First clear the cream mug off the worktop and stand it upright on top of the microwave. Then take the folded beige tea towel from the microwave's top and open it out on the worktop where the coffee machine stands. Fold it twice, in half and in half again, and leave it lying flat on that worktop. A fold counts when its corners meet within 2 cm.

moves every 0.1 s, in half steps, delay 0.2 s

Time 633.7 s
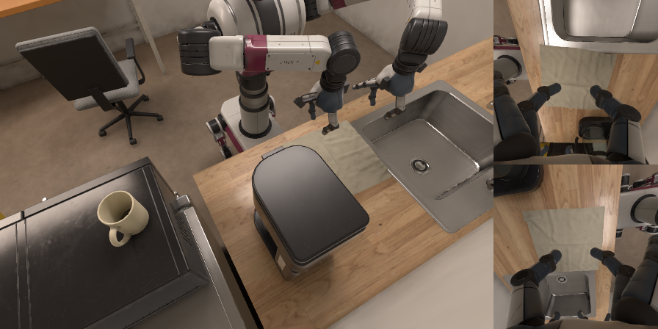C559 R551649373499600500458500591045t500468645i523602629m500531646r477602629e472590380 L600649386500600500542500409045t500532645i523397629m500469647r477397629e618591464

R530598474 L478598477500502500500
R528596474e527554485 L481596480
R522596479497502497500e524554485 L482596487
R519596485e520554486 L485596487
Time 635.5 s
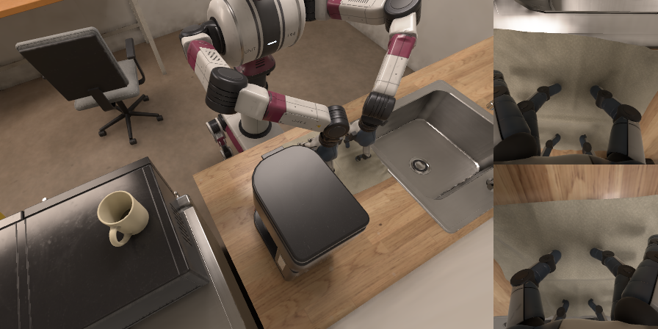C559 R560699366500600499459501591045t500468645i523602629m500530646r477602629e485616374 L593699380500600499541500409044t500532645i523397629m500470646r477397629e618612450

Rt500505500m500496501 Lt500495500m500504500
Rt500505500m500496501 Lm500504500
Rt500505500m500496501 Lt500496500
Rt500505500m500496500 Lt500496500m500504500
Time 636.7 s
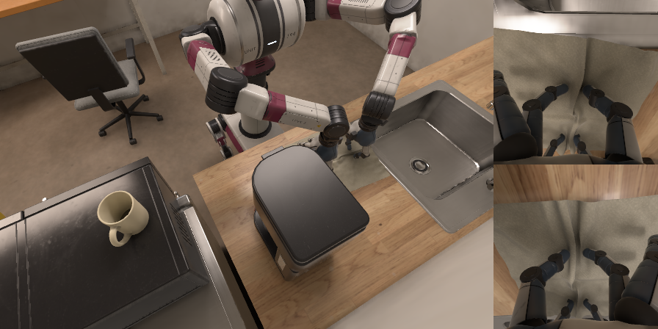C559 R560699366501600499459501591019t500482645i523602629m500519646r477602629e485615374 L593699380500600499541499409022t500520645i523397629m500481646r477397629e618612450

Rt500504501m500497501 Lt500496500m500504500
Rt500504501m500497501 Lt500496500m500504500
Rt500505500m500496500 Lt500496501
Rt500505500m500496500 Lm500503501
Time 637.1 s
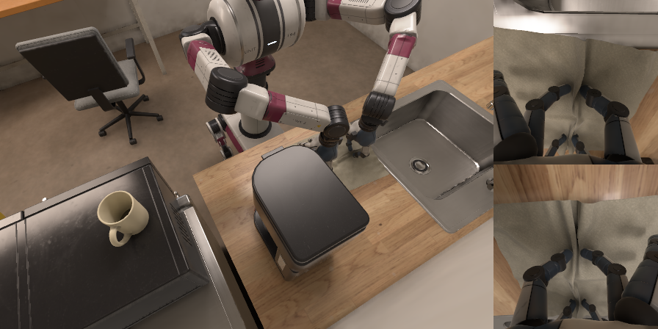C559 R560699366501600499459502591010t500487645i523602629m500514646r477602629e485615374 L593699380500600499541499409010t500514644i523397629m500486646r477397629e618612450

Rt500505500m500496500 Lt500497501m500503501
Rt500504500m500496500 Lt500496500m500504500
Rt500502500m500496500 Lt500496500m500505500
Rt500499500m500495500 Lt500495500m500505500
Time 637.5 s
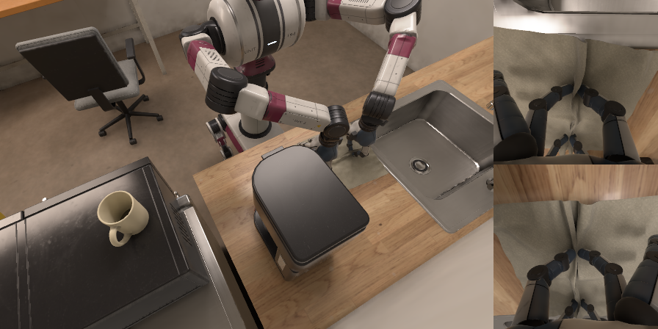C559 R560699366501600499459502591001t500492645i523602629m500510646r477602629e485615374 L593699380500600499541499409002t500510645i523397629m500490646r477397629e618612451

Rt500503499m500496499 Lt500499500m500501500
Rt500508497i500496503m500489495r500496503 Lt500494497i500502502m500508496r500502502
Rt500513494i500494505m500483491r500494505 Lt500489495i500506505m500516493r500506505
Rt500514493i500494505m500481490r500494505 Lt500486493m500521489
Ri500494505r500494505 Li500506505m500521490r500506505
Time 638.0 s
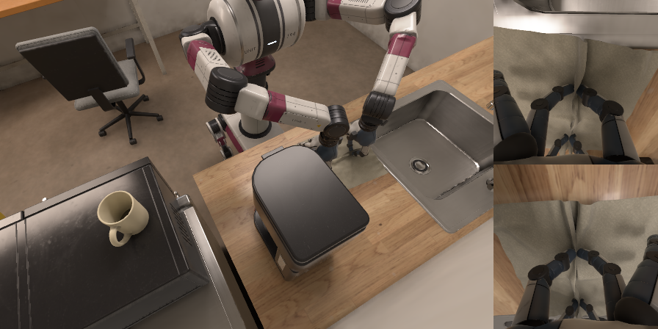C559 R560699366501600499459501591000t500492645i523601630m500509647r477601630e485615374 L593699380500600499541499409000t500509645i523398630m500491647r477398629e618612451

Ri500494505r500494505 Li500506505r500506505
Ri500493505r500493505 Li500506505r500506505
Ri500493504r500493504 Li500507505r500507505
Ri500493504r500493504 Lr500506504
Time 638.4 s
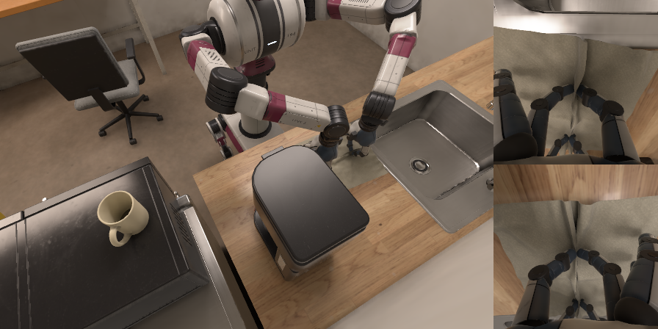C559 R560699366501600499459502591000t500492645i523594636m500509646r477594636e485615374 L593699380500600499541499409000t500508645i523405636m500491646r477405636e618612451

Ri500493504r500493504
Ri500493504r500493504 Li500503502r500504502
Ri500493504r500493504 Li500503502r500504502
Ri500494503r500494503 Lr500504502
